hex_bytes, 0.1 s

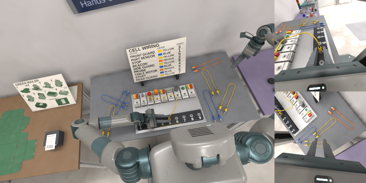R 500 904 619, -28 96 -7, 60 23 76, 26. L 56 1105 341, 83 54 11, 13 0 -99, 23. Base. Camera 1163, -13 88 46, 99 15 0

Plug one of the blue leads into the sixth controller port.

7B674C8D88337548CDCCC8058017F5800800800C71800800800
